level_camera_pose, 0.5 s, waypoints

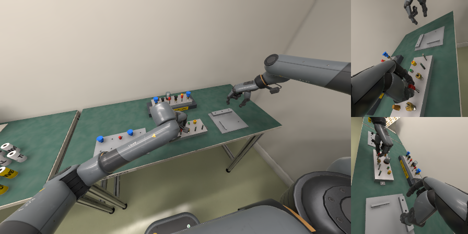R 322 395 503, -4 100 1, -88 -4 46, 29, tips 17 15 123, 26 77 125, 6 44 75, -13 40 67. L 26 466 384, 3 100 3, -47 4 -88, 0, tips 14 -35 123, 24 -56 125, 6 -44 65, -13 -41 58. Base. Head -14 45. Camera 536, 0 71 71, 100 0 0
R580599376496600501412496546029t500500500i500500500m500500500r500500500 L507617346503600503453504412000t500500500i500500500m500500500r500500500 B500500500 E500500

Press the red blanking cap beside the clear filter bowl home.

R581599376496600501412496546029t501500500 L506617346502600503453504412000t507481493i498519492m500499499r500499499
